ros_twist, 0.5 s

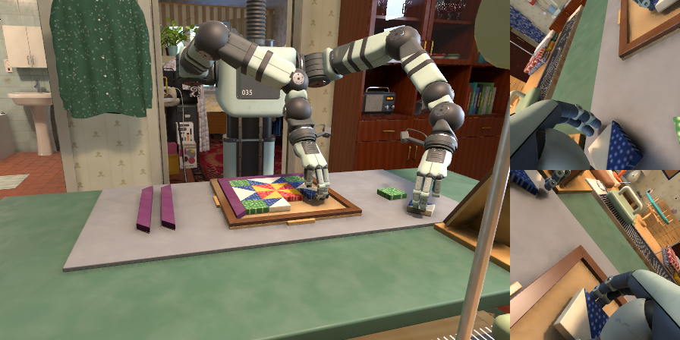R 525 77 36, 0 1 -100, 99 11 0, 45, tips 13 11 104, 20 68 105, 5 68 105, -8 36 47. L 604 300 32, 0 0 -100, -74 67 -1, 59, tips 13 -3 105, 20 -75 106, 5 -75 105, -8 -34 55. Base. Camera 1229 -172 297, -95 14 -28, 14 99 1

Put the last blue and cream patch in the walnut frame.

right_twist: {linear: {x: 0.000, y: -0.001, z: -0.017}, angular: {x: 0.00, y: 0.00, z: 0.00}}
right_gripper: {position: 0.030}
right_thumb: {thumb_x: -0.001, thumb_y: -0.008, thumb_z: 0.002}
right_index: {index_x: 0.001, index_y: 0.004, index_z: 0.000}
right_middle: {middle_x: 0.000, middle_y: 0.004, middle_z: 0.000}
right_ring: {ring_x: 0.000, ring_y: 0.000, ring_z: 0.000}
left_twist: {linear: {x: 0.000, y: 0.000, z: -0.018}, angular: {x: 0.00, y: 0.00, z: -0.02}}
left_gripper: {position: 0.058}
left_thumb: {thumb_x: 0.000, thumb_y: -0.002, thumb_z: 0.001}
left_index: {index_x: 0.000, index_y: 0.003, index_z: 0.000}
left_middle: {middle_x: 0.000, middle_y: 0.004, middle_z: 0.000}
left_ring: {ring_x: 0.000, ring_y: 0.000, ring_z: 0.000}
cmd_vel: {linear: {x: 0.000, y: 0.000}, angular: {z: 0.000}}
